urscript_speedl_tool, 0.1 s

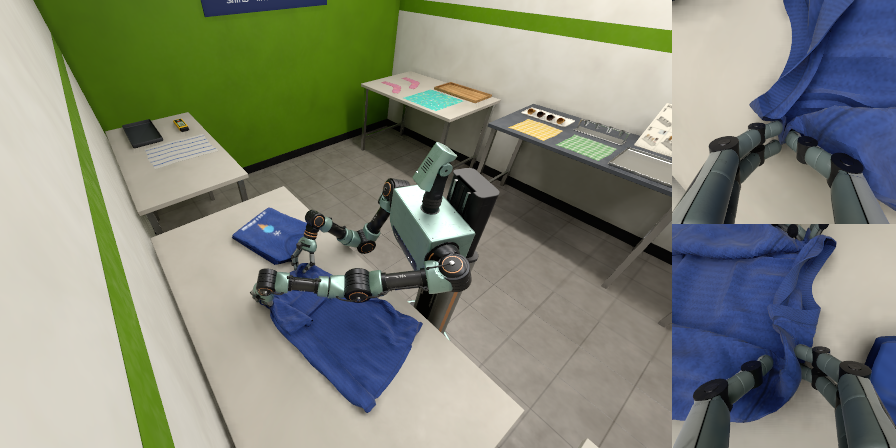R -163 1069 902, -29 82 -49, -87 -1 49, 23, tips 0 -21 146, 12 19 147, -12 19 147. L -311 1071 736, -29 91 30, 77 41 -50, 3, tips 0 10 145, 12 -9 146, -12 -10 146. Base. Camera 1895, 0 67 75, 100 0 0

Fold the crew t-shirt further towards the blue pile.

speedl(in_tool([-0.004, 0.003, -0.002, 0.00, 0.00, 0.00]), a=5) # right
rq_move(210) # right
set_thumb([0.000, 0.000, 0.000]) # right
set_index([0.000, 0.000, 0.000]) # right
set_middle([0.000, 0.000, 0.000]) # right
speedl(in_tool([0.008, 0.002, -0.001, 0.00, 0.00, 0.00]), a=5) # left
rq_move(248) # left
set_thumb([0.000, 0.000, 0.000]) # left
set_index([0.000, 0.000, 0.000]) # left
set_middle([0.000, 0.000, 0.000]) # left
set_base([0.000, 0.000, 0.00])
